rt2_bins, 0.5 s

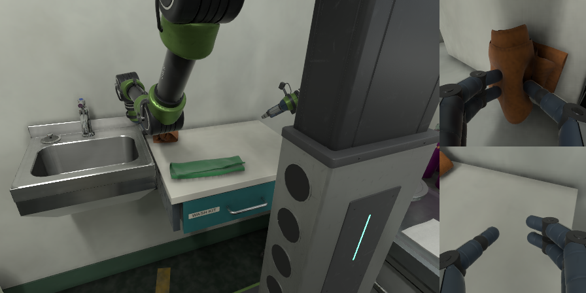R 483 -233 949, 70 32 -64, 42 -91 0, 34, tips 0 -26 146, 12 25 147, -12 25 147. L 668 187 872, 6 -71 -70, 15 70 -70, 25, tips 0 22 145, 12 -21 146, -12 -21 146. Base. Camera -397 396 1337, 81 -38 -46, -41 -91 4

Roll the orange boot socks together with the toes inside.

0 128 128 128 128 128 128 187 128 128 128 128 128 128 128 128 128 127 139 151 161 125 133 98 128 155 126 128 108 128 128 109 128 128 128 128
